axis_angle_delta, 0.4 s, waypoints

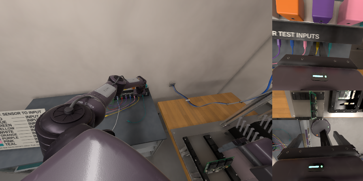R 323 -160 1248, 0 0 -100, -56 -83 0, 110. L 610 467 861, 20 25 -95, 77 -63 -1, 11. Base. Head 42 45. Camera 113 52 1595, 52 47 -71, 67 -74 0

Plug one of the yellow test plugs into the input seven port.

right position: 0.2 0.1 0.0; rotation: -0.69 0.72 0.00 0.1
left position: 0.2 0.2 0.0; rotation: 0.52 -0.85 0.07 1.1; gripper: 0.0
base: 0.0 0.0 0.0
